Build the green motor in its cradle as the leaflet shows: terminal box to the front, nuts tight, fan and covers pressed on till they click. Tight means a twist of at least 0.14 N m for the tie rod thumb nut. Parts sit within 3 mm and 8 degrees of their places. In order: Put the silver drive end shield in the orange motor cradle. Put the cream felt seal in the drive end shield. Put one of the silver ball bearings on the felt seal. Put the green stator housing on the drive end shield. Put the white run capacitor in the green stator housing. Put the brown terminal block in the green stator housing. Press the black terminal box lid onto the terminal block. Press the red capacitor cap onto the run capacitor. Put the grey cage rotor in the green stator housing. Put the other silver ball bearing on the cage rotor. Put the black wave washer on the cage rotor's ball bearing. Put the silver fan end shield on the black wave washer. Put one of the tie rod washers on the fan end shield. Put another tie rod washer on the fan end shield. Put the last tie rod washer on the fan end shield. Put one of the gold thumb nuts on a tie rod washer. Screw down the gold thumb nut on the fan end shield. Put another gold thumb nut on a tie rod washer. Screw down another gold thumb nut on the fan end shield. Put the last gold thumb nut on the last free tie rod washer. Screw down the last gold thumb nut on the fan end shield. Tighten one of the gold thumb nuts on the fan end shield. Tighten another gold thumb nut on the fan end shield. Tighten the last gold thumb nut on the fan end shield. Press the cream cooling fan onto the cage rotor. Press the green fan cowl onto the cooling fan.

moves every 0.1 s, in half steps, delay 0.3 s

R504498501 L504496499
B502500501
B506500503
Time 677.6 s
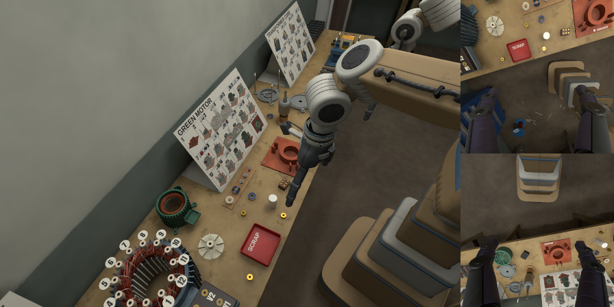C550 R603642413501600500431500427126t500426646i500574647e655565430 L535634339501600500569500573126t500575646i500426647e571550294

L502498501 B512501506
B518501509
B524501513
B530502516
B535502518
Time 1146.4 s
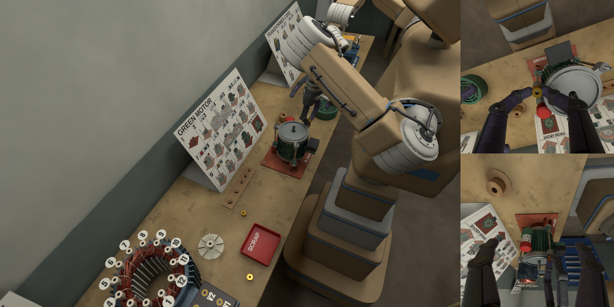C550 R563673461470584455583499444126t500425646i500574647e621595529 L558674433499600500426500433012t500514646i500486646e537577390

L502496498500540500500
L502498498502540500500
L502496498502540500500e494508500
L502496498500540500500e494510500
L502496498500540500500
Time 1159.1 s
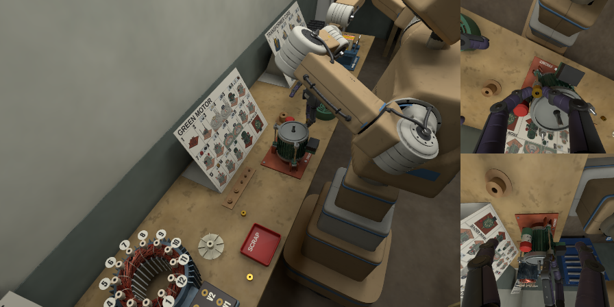C550 R563673461470584455583500444126t500425646i500574647e621595529 L558675434499600500479500402012t500515646i500486647e535581390

L500496498500584500500
L500498498502584500500e500498500
L500496498502586500500e500498500
L500496496500586500500e502500500
L502496496500586502500e502502502
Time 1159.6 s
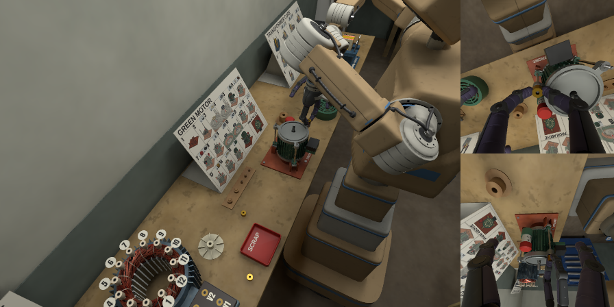C550 R563673461470584455583500444126t500425646i500574647e621595529 L558675434499600500422500437012t500515646i500487647e537578390

L502496498500586502500e502500502
L502496498500586500500e498504502
L502496496500586500500e500502500
L502498498500584500500e502498500
L502498498500584500500e500502500
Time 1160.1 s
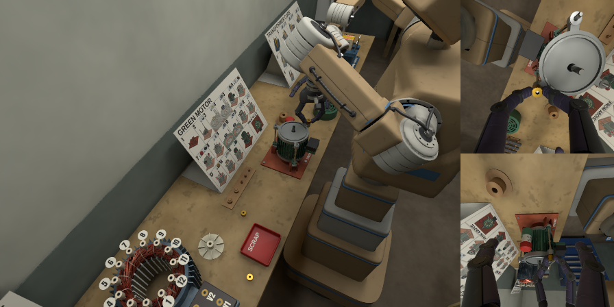C550 R563673461470584455583500444126t500425646i500574647e621595529 L558674434499600501401499516012t500515646i500486647e536578390

L502496498500586500500
L502496498502586500500e496504500
L502496498502584500500e498504502
L502498498500584500500e502498502
L502498498500586502500e502502502
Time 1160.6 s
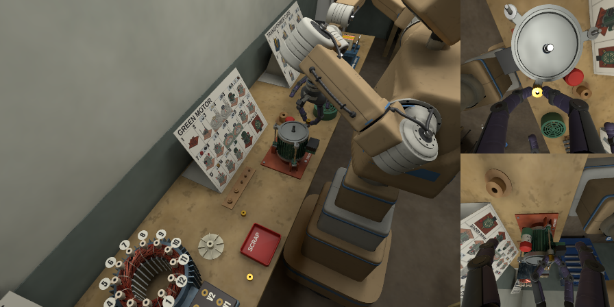C550 R563673461470584455583500444126t500425646i500574647e621595529 L558675434500600500441500581012t500515646i500486647e537578390

L502496498500586502500e500502500
L502496498500586500500e500498498
L502498498500586500500e498502500
L502498498500584500500
L502498498500586500500e496504500
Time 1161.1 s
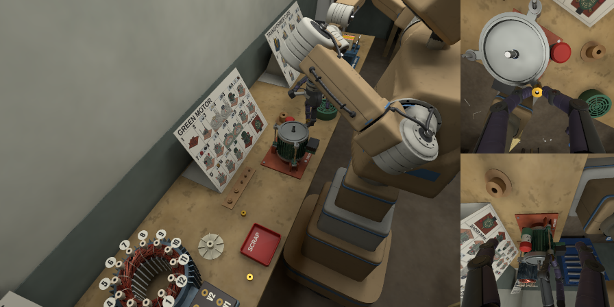C550 R563673461470584455583500444126t500425646i500574647e621595529 L558674434500600500513500599012t500514646i500486647e537578390

L502496496500586500500e496502498
L502496496502584500500
L502498496500584500500e498502498
L502496496500586500500e498502500
L502496498500586500500e496504500
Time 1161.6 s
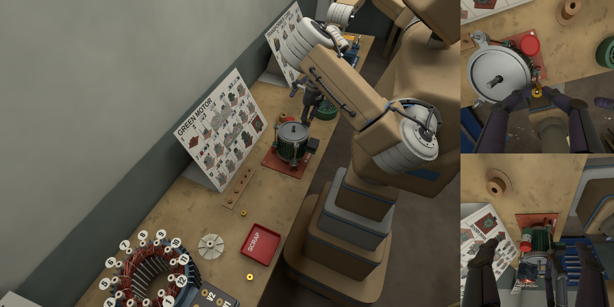C550 R563673461470584455583499444126t500425646i500574647e621595529 L558675434500600500573500568012t500514645i500486647e537578390

L502498498500586500500e498502500
L502498496500584500500e502498500
L502496496500584500500e498502500
L502498496500582500500e498504500
L502498496500566500500
